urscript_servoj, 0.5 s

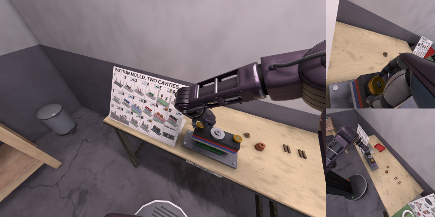R joints 119 -3 -127 103 -89 80 -33, 462 18 150, 1 0 -100, 65 -76 0, 27, tips 13 12 104, 12 67 105, 5 36 61, -8 35 53, -18 33 48. Torso joints 679. Base. Camera 124 34 561, 63 29 -72, 43 -90 0
servoj([2.0755, -0.0460, -2.2097, 1.7985, -1.5511, 1.3941, -0.5782])
rq_move(170)
set_thumb([0.013, 0.012, 0.104])
set_index([0.012, 0.067, 0.105])
set_middle([0.005, 0.036, 0.061])
set_ring([-0.008, 0.035, 0.053])
set_little([-0.018, 0.033, 0.048])
set_torso([0.679])
set_base([0.000, 0.000, 0.0000])

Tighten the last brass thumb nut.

servoj([2.1130, 0.1081, -2.2420, 2.0382, -1.9328, 1.1567, -0.8877])
set_index([0.012, 0.068, 0.105])
set_middle([0.005, 0.037, 0.062])
set_ring([-0.008, 0.034, 0.056])
set_little([-0.017, 0.033, 0.050])
set_torso([0.680])
set_base([0.000, 0.000, 0.0003])
